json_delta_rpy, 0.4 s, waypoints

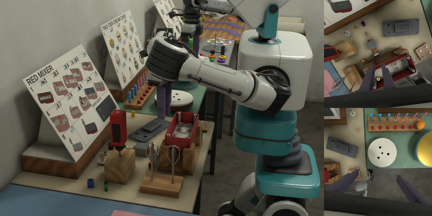R 352 -327 1048, 0 0 -100, -17 -99 0, 128. L 371 86 991, -1 0 -100, -30 -95 1, 23. Base. Camera 114 1247 1549, 20 -89 -41, -97 -23 1

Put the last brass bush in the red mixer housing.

{"right": {"position": {"x": 0.1, "y": 0.4, "z": -0.1}, "rotation": {"roll": 0.1, "pitch": 0.0, "yaw": 0.0}}, "left": {"position": {"x": 104.5, "y": -4.4, "z": -2.0}, "rotation": {"roll": 0.0, "pitch": -0.4, "yaw": 4.5}, "grip": 0.25}, "base": {"forward": -0.1, "left": 0.0, "turn_left": 0.0}}
